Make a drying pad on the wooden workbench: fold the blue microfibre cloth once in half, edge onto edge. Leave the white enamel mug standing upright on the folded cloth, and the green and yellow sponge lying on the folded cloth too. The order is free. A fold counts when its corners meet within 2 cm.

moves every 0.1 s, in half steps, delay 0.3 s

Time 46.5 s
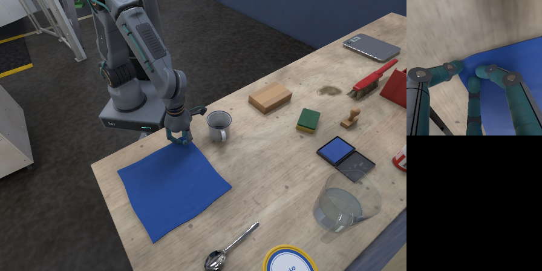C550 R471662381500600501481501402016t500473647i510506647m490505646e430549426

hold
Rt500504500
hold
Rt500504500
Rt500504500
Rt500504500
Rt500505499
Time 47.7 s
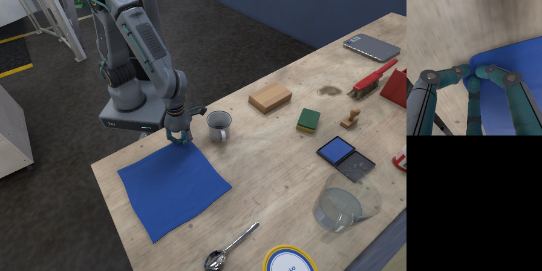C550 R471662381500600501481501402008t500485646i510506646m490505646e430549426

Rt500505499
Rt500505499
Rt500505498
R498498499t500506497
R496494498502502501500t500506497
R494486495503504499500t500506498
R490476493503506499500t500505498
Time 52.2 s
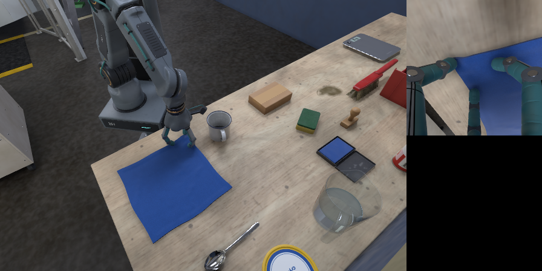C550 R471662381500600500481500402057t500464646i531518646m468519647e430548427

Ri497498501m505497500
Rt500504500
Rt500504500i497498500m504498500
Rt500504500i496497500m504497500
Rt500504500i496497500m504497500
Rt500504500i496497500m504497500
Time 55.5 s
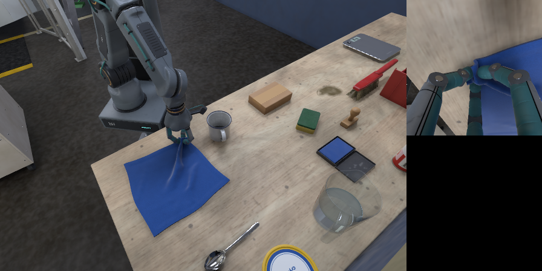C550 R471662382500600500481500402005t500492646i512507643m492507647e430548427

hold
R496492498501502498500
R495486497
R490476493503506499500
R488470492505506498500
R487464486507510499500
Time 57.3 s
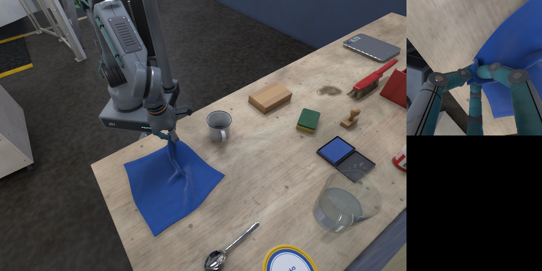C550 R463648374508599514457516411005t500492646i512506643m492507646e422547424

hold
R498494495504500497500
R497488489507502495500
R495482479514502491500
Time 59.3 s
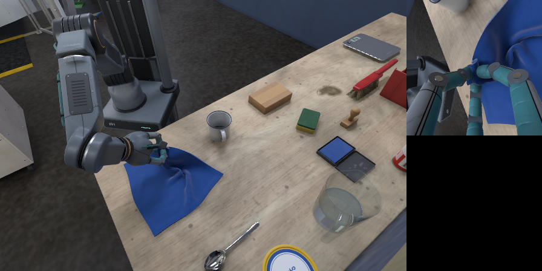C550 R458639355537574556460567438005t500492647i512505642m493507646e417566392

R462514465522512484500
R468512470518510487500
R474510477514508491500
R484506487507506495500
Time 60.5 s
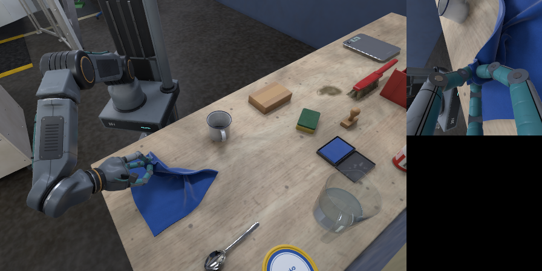C550 R449643344556553564465585460005t500492647i512505642m493507646e407582378

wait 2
R495500502501504498500
R489506499502508496500
R480512492503514495500
R473518486505518496500
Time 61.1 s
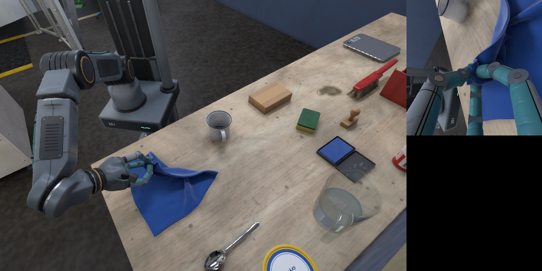C550 R449643344556553564465585460005t500492647i512505642m493507646e407582378

R468520483505522494500
R465522482505526494500
R463522481506528492500
R463522481506528492500
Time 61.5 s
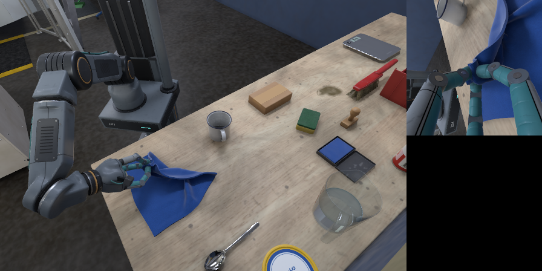C550 R447644343560552561465586462005t500492647i512505642m493507646e405582377

R464522483505528491500
R464520486504524493500
R470516489503520495500
R477512492502516496500
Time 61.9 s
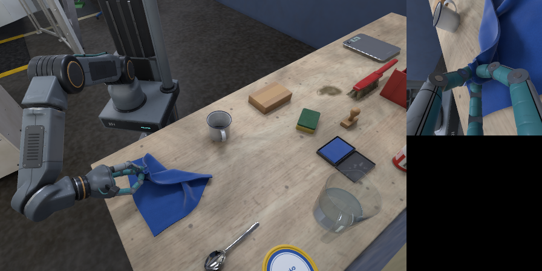C550 R442648340570547554463588471005t500492647i513505642m493507646e398583376

R487508495
hold
hold
hold
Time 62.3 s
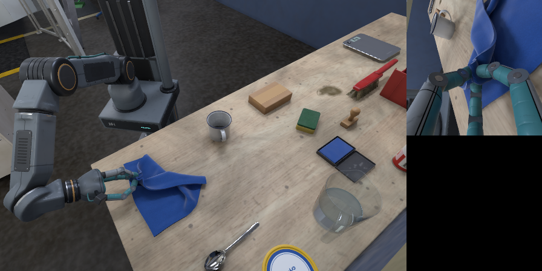C550 R437651337578543545463590478005t500492647i513505642m494507646e393584376

hold
R500498509500504500500
R501498519500510500500
R500496531502516501500
R497494541499522502500
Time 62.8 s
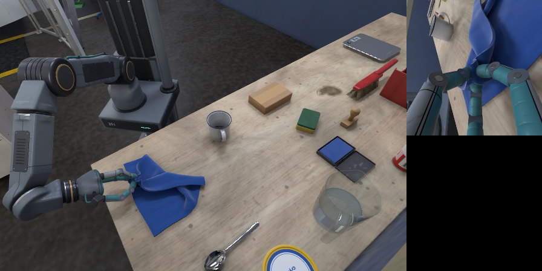C550 R436652336579543543463590479005t500492647i513505642m494507646e392584376

R493494548499526502500
R493494553498528504500
R492496550500530504500
R494496546500532504500
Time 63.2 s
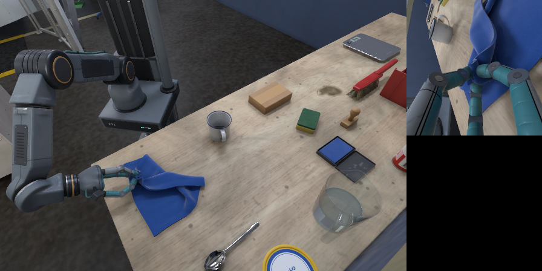C550 R436652340582543538461590482005t500492647i513505642m494507646e391579380

R492498541499532502500
R491498536499532502500
R488502532500532500500
R487506529499532497500
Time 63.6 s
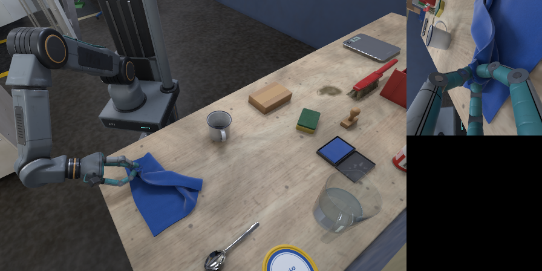C550 R436652347586544524457590488005t500492647i513504643m494507646e389569388

R486512527500532496500
R485518524500532496500
R484520521500530496500
R486520518500526496500
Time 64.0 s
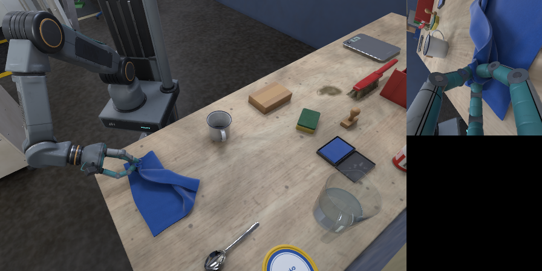C550 R434652352589544508456590496005t500492647i513504643m494508646e387562395

R488518514499522497500
R491514509501516498500
R493510505500512500500
hold
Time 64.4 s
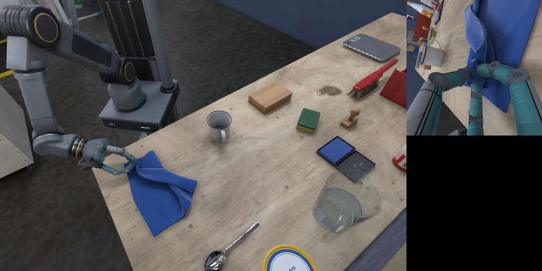C550 R432655355591542492458591503005t500492647i513504643m494508646e385560398

hold
R499498502
hold
hold
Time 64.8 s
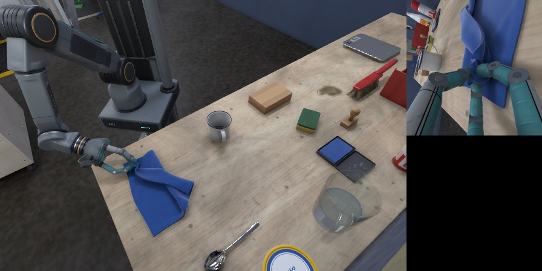C550 R431657356590541485459591506005t500492647i514504643m495508645e383560399

R503498504
R506498505
R510498507
R511498506
R509498505
hold
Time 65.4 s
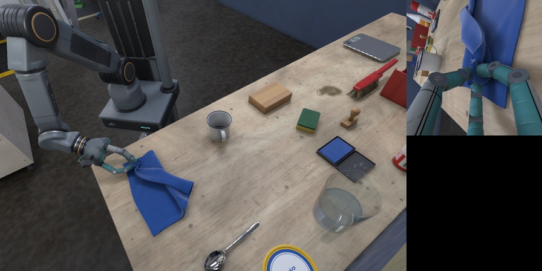C550 R431657356590541485459591506005t500492647i514504643m495508645e384560399

hold
hold
hold
hold
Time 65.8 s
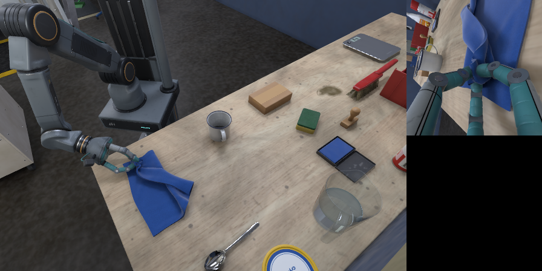C550 R433657357590541485459591506005t500492647i514504643m495508645e385560399

hold
R498500499
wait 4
Rt500518489i484495491m520484484
Rt500501496i496501498m504493494
Rt500481500i510510503m484505501
Rt500480499i515513503m477509501
Rt500475501i517514504m475512502
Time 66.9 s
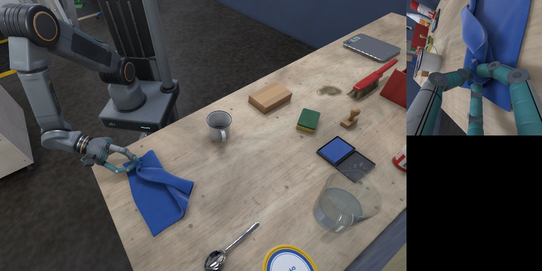C550 R433657356590541485459591506005t500492647i514504643m494508646e384560399

Rt500487500i512508502m485508501
Rt500494500i508506501m494503500
Ri505503501
Rt500501500i502501500
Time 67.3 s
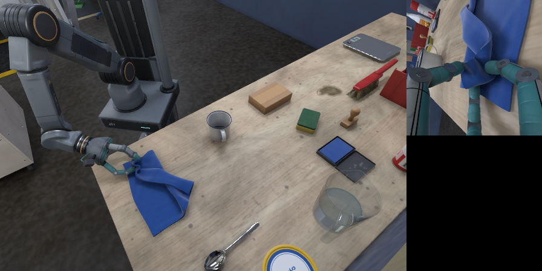C550 R433657356590541485459591506041t500472646i525514646m476514646e384560399

Ri498498500
Ri497498500
Ri497498500
hold
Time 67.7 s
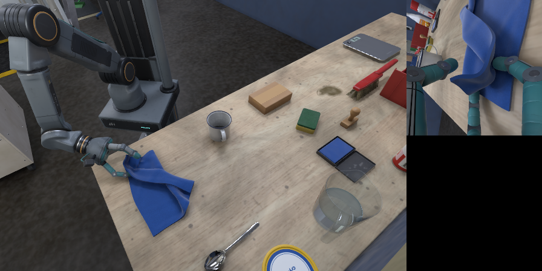C550 R433657356590541485459591506055t500465646i533520647m470517646e384560399

hold
hold
hold
Rm500500501
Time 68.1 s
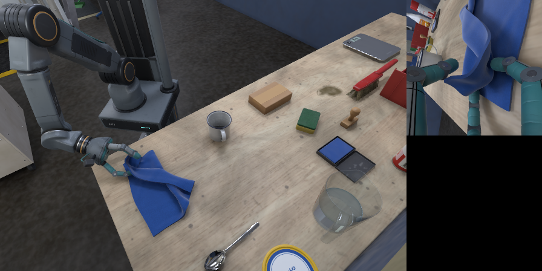C550 R433657356590541485459591506052t500466646i530518647m470517646e384560399

hold
hold
hold
hold
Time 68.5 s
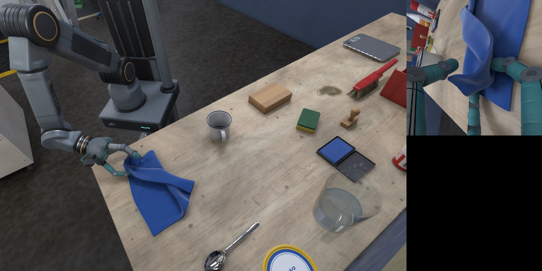C550 R433657356590541485459591506052t500466646i530517647m470517646e384560399

Rm500501500
hold
R499498502
R494496503502500505500
R489496503502500513500m500501499
R484492505504500522500
R481490506504498531500
R480486508505498539500m500499500
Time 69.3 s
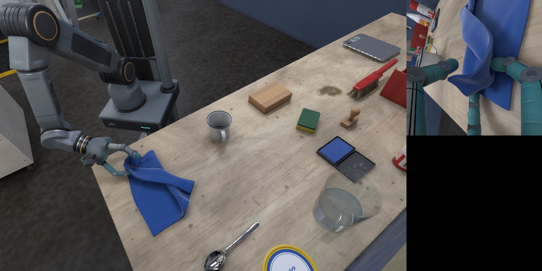C550 R432657357589542485458591507052t500466646i530517647m471517647e385560399

R481484506507500542500
R487482504508500545500
R492482503508500545500
R496480500506500546500
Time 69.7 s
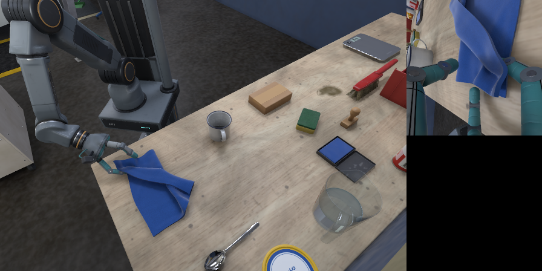C550 R429656358581557487444582509052t500466646i530517647m471517646e387555406

R498478499506500544500
R498478499506500544500
R498476499506500544500
R500476500506500541500
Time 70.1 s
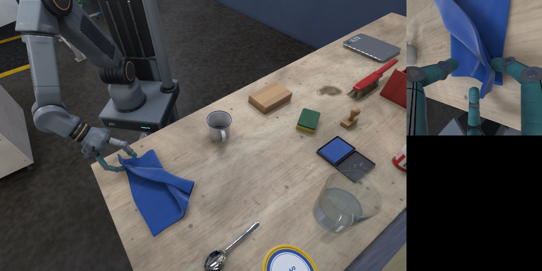C550 R427654358565576490425565512052t500466646i530517647m471517646e393548415

R500478500506500537500
R502484501505502530500
R500488500504502522500
R500492500
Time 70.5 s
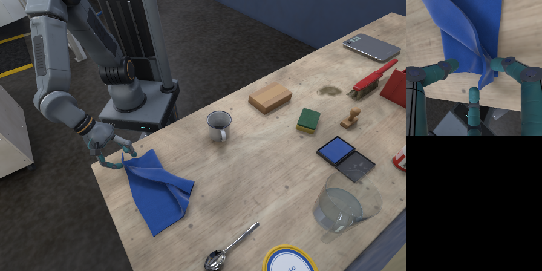C550 R426651358545589493412546514052t500466646i530517647m471517646e399545422

hold
hold
hold
R497500501500494500500
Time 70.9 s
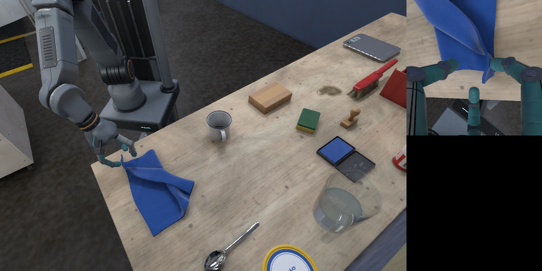C550 R426649358534594494407535515052t500466646i530517647m471517646e402544425

R496504498499488502500
R493508496499478502500
R489512494499472502500
R488514494499464502500
R486514493501460503500
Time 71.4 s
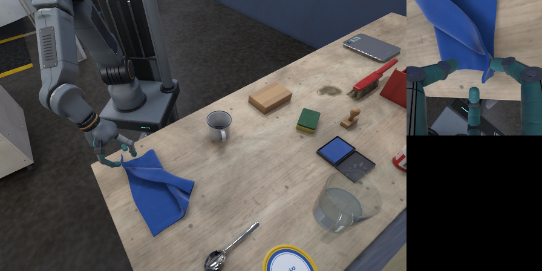C550 R426650358534594495407534513052t500466646i530517647m471517646e402544424

R486514493500460504500
R486512493500462504500
R488510496501470503500
R492506498499476502500
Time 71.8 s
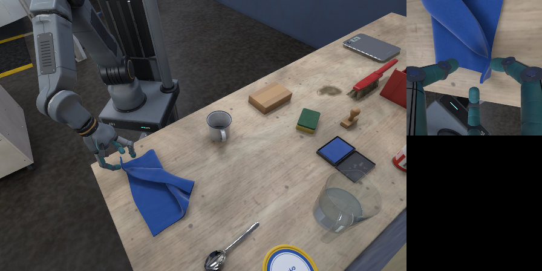C550 R425652357533594501406533496052t500466646i530517647m471517646e402546420

hold
R497502501500492500500
hold
hold
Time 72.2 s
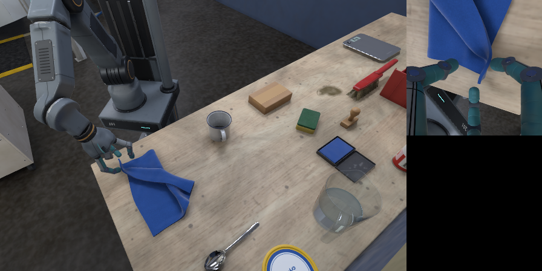C550 R423654356530595507407531479052t500466646i530517647m471517646e401548416

hold
Rt500504501i495497500m504498501
hold
Rt500505500i495497500m504498500
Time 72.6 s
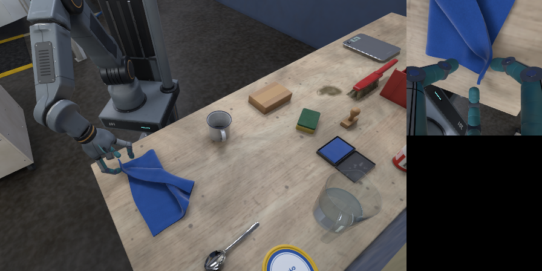C550 R422654356530595508408531475052t500466646i530517647m471517646e401548415

Rt500506500i495497500m505497500
Rt500506500i495497500m505497500
Rt500505500i495497500m505497500
Rt500506500i495497500m505497500
Rt500506500i495497500m505497500
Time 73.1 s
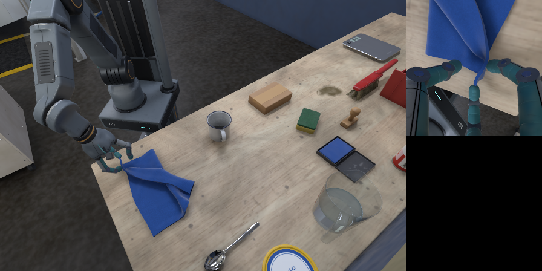C550 R422654356530595508408531475040t500472647i524514647m475514647e401548415

Rt500506500i495497500m505497500
Rt500506500i495497500m505497500
Rt500506500i495497500m505497500
Rt500506500i495497500m505497500
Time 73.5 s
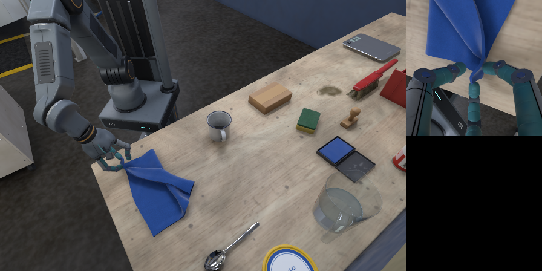C550 R422654356530595508408531475028t500478647i519511647m480511647e401548415

Rt500506500i495497500m506497500
Rt500506499i495497499m506497499
Rt500506499i494497499m506497499
Rt500506499i494497499m506497499
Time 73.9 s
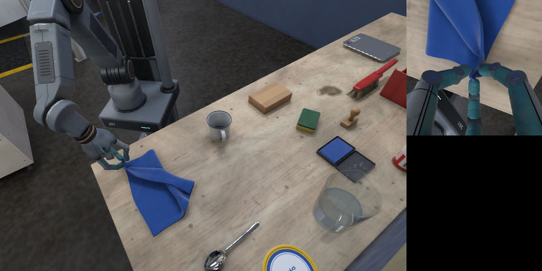C550 R422654356530595508408531475013t500486647i513508647m486508647e401548415

Rm506496499
Rt500502499i497498499m503498499
Rt500509496i489493494m511493494
Rt500515492i482489489m518489488
Rt500519489i477487484m523487484
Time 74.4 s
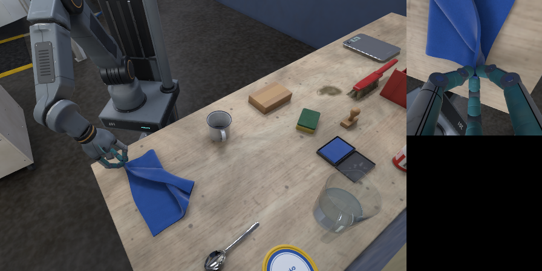C550 R422654356530595508408531475005t500491648i510506648m490506648e401548415

hold
hold
hold
hold
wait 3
